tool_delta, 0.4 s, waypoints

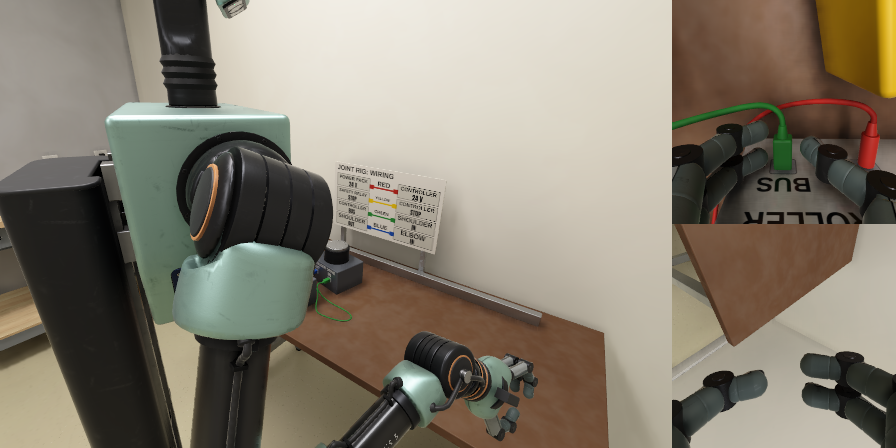R 325 480 392, 75 61 25, 42 -74 53, 22, tips 0 -20 130, 12 19 131, -12 20 131. L -243 653 1191, 4 100 3, -61 0 79, 24, tips 0 21 145, 12 -20 147, -12 -20 146. Base. Camera 717, 1 38 93, 100 -2 0

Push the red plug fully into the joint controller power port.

R500500500500500500500t500500499i500500499m500500500 L499501469500500500499t500499500i500501500m500501500 B500500500
